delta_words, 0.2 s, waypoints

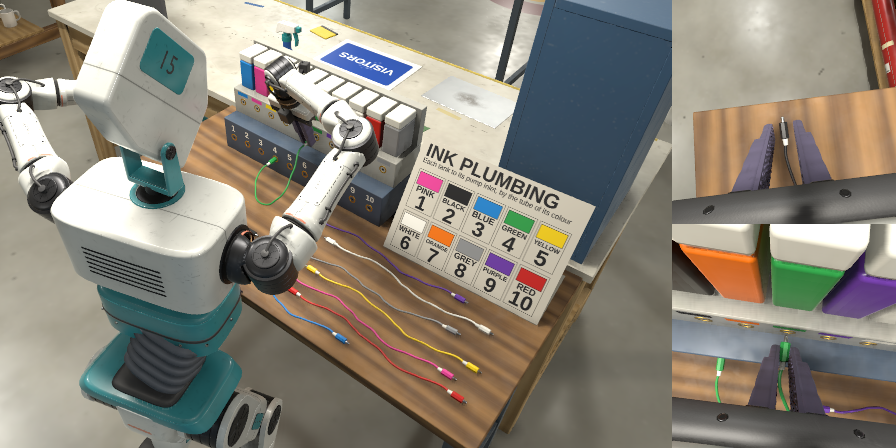R -47 911 1300, 23 93 30, 79 0 -61, 13. L -539 1013 1356, -31 93 22, 60 1 80, 26. Base. Camera 1071, 2 69 73, 100 -3 0

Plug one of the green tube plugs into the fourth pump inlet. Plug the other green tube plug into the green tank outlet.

R right 4 away 4 close 13 L away 1 B500500500
